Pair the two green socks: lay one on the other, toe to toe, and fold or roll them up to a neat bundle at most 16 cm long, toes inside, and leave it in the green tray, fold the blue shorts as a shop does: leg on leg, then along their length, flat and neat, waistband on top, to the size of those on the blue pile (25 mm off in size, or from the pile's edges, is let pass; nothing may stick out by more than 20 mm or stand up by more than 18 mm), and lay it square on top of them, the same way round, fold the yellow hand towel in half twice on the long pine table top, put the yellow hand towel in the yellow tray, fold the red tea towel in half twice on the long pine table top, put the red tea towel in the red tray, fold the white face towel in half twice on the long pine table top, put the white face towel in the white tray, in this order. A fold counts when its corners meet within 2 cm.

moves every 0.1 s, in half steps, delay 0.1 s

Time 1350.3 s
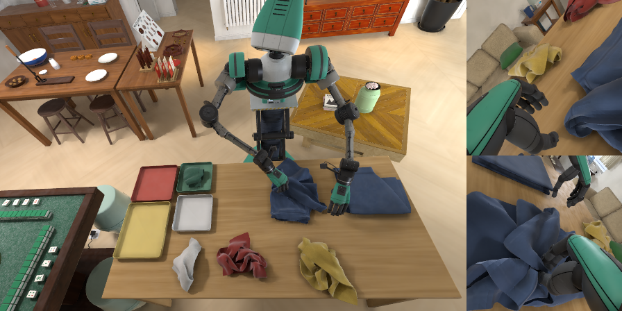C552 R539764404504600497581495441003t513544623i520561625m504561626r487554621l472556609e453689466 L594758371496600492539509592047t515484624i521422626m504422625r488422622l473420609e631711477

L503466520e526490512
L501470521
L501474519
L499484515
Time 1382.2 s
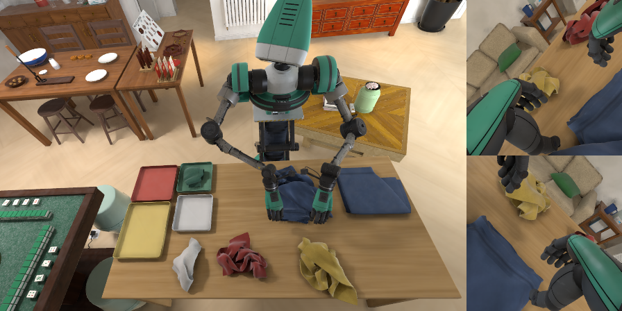C552 R529757367500600500516500401053t515513624i521581625m504581626r488581621l473584609e457694442 L570749359498600495536505593060t515490625i521416625m504416625r487415622l473413610e631713451

hold
hold
R500502500501500502500t500501500m500499500r500497500l500496500
R499506498t500507500i500497500m500498500
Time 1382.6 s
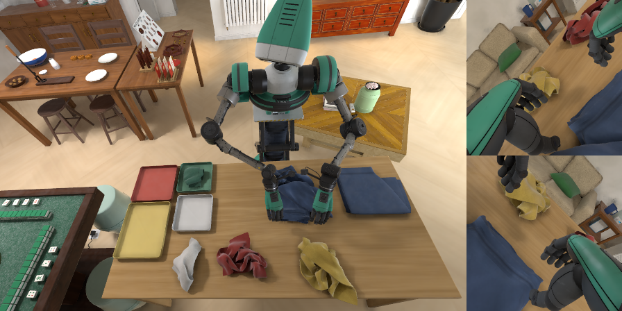C552 R529757367500600500516500401053t515513624i521581625m504581626r488581621l473584609e457694442 L570749359498600495536505593060t515490625i521416625m504416625r487415622l473413610e631713450

R499514498503500501500t500503500i500498500m500497500r500498500l500499500
R499520498504500500500t500505500i500497500r500499500l500499500
R499528496506500500500t501511498i500493499m500496499
R498532494507500502500t500502500i500498500m500499500e515504494
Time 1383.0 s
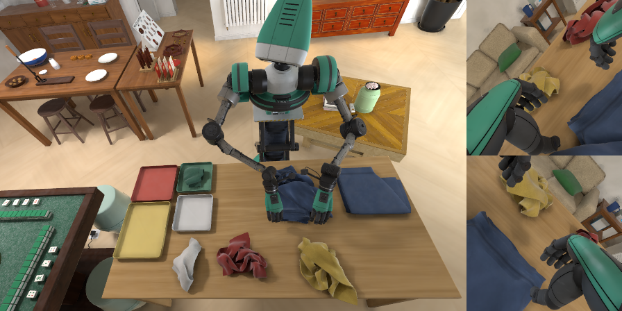C552 R529761366499600503516503401046t515518624i521578625m504578626r488579621l473581609e458695442 L570749359498600495536505593060t515490625i521416625m504416625r487415622l473413610e631713450

R500534494507500502500t500497500e517504494
R500532494507500502500e518506496
R499528496
R499522496504500500500
